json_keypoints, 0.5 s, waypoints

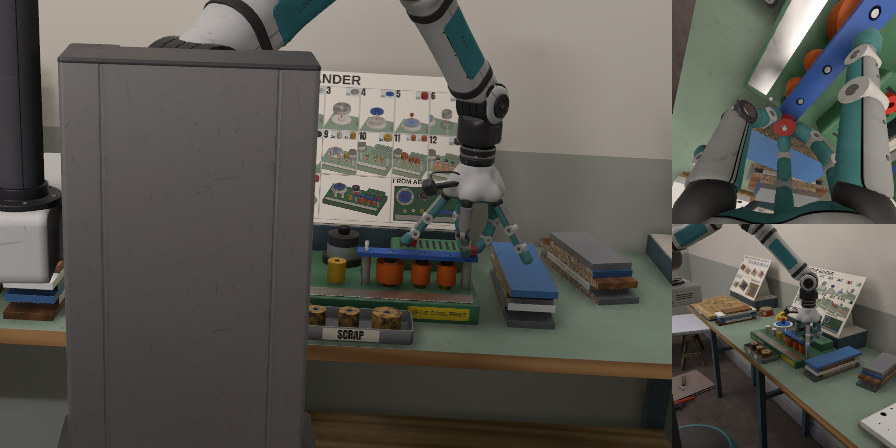R 457 -466 78, 0 0 -100, 89 -45 0, 23, tips 0 -18 146, 103 -33 138, 12 15 146, -11 16 146, -106 -35 136. Base. Camera -1178 -19 646, 94 -12 -31, -11 -99 5
{"arm": {"points": [456.7, -465.3, 198.0, 437.8, -455.9, 78.0, 475.7, -475.2, 78.0], "thumb": [0.0, -18.5, 145.8], "index": [102.5, -33.4, 138.0], "middle": [12.2, 15.5, 146.1], "ring": [-11.3, 16.0, 146.2], "little": [-105.5, -34.5, 135.7]}, "base": [0.0, 0.0, 0.000]}

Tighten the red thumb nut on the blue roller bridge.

{"arm": {"points": [456.7, -465.1, 198.5, 455.6, -452.1, 78.4, 458.0, -479.5, 78.6], "thumb": [0.0, -3.9, 137.3], "index": [94.9, -30.4, 142.7], "middle": [4.1, 5.1, 138.4], "ring": [-3.7, 4.6, 138.6], "little": [-99.3, -31.9, 140.0]}}
